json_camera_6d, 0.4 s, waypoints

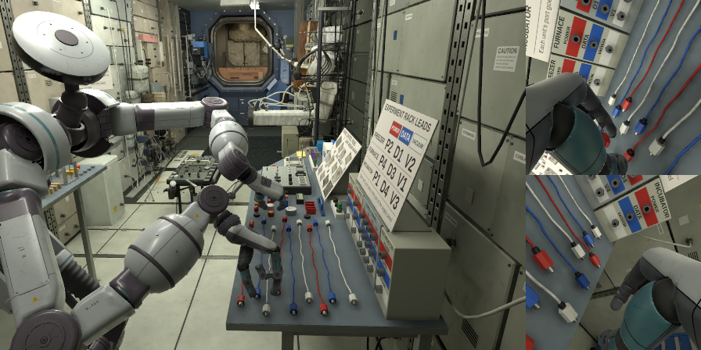R 0 287 910, 8 97 -21, 100 -9 -3, 18, tips 21 31 153, 22 85 155, 9 55 93. L 35 117 1346, 9 58 81, -99 -4 14, 18, tips 21 -31 153, 23 -84 155, 8 -54 93. Base. Camera 653, -1 -95 -32
{"right": {"position": [0.000, 0.287, 0.910], "rotation": [0.049, 0.208, 0.977, 0.996, -0.089, -0.031], "gripper": 0.018, "thumb": [0.021, 0.031, 0.153], "index": [0.022, 0.085, 0.155], "middle": [0.009, 0.055, 0.093]}, "left": {"position": [0.035, 0.117, 1.346], "rotation": [-0.109, 0.811, -0.575, -0.990, -0.037, 0.135], "gripper": 0.018, "thumb": [0.021, -0.031, 0.153], "index": [0.023, -0.084, 0.155], "middle": [0.008, -0.054, 0.093]}, "base": [0.000, 0.000, 0.000]}

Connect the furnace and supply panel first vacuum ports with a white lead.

{"right": {"position": [0.007, 0.295, 0.937], "rotation": [0.024, 0.367, 0.930, 1.000, 0.002, -0.026], "gripper": 0.018, "thumb": [0.021, 0.031, 0.154], "index": [0.023, 0.085, 0.155], "middle": [0.009, 0.055, 0.093]}, "left": {"position": [0.046, 0.145, 1.363], "rotation": [-0.088, 0.849, -0.521, -0.992, -0.026, 0.126], "gripper": 0.018, "thumb": [0.022, -0.031, 0.154], "index": [0.023, -0.085, 0.155], "middle": [0.008, -0.054, 0.093]}, "base": [0.000, 0.000, 0.000]}
